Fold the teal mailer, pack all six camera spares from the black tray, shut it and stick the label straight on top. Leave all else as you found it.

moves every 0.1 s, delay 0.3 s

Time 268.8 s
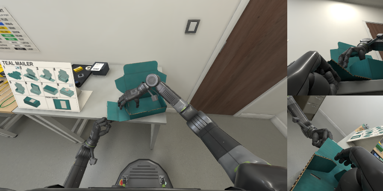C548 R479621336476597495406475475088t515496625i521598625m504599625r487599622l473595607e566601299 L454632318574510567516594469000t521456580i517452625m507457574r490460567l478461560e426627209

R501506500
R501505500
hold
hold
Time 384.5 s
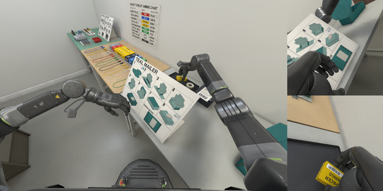C548 R574612399501600502495498600040t515518624i521573625m504573625r487573622l472569609e595583299 L472603313527596499404527500038t515480624i521427625m504427625r488427621l472425609e375572271

R508488450500494506500
R508490449501492509500
R509491448502490510500
R510492448502490510500
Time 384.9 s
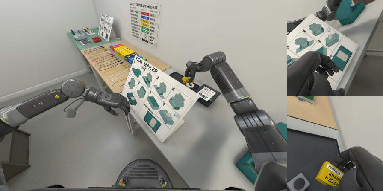C548 R578604379499600503493497600040t515518624i521573625m504573625r487573622l472569609e610586286 L472603313527596499404527500038t515480624i521427625m504427625r488427621l472425609e375571271

R511494449501492508500
R512496450501494506500
R513498451500497503500t501516497i500492499
R515500452499499501500
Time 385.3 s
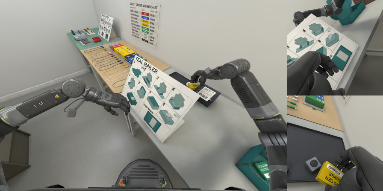C548 R580601362488599505482493598040t515518624i521573625m504573625r487573622l472569609e620587272 L472603313527596499404527500038t515480624i521427625m504427625r488427621l472425609e375572271

R515501458498500499500e523463452
R513501465498500499500e518461459
R511500470498500499500e509481467
R512501467497500498500e498513470
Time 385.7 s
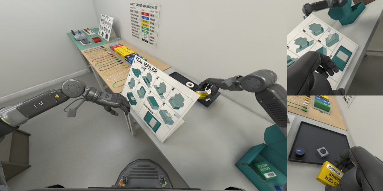C548 R586601341483599505478492597040t515518624i521573625m504573625r487573622l472569609e634577247 L472603313527596499404527500038t515480624i521427625m504427625r488427621l472425609e375571272

R515501462497500497500e490533469
R519502458497501496500e486537467
R521504455496501496500
R521503454496501496500
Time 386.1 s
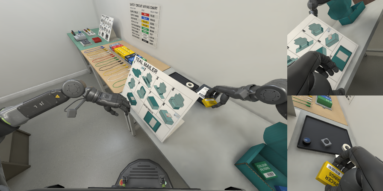C548 R591601330485599503478494597040t515518624i521573625m504573625r487573622l472569609e635574237 L472603313527596499404527500038t515480624i521427625m504427625r488427621l472425609e375572272

R521503455496500496500
R521503456496501496500
R522504455496501496500e482514464
R522504455497501496500e480511463
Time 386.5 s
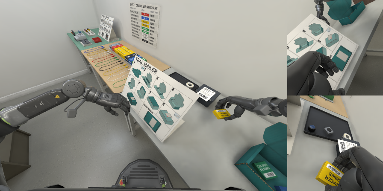C548 R600603310491600499479499598040t515518624i521573625m504573625r487573622l472569609e627591220 L472603313527596499404527500038t515480624i521427625m504427625r488427621l472425609e375572272

R522504454497501496500
R522504455
R522504455499501498500
R522503453
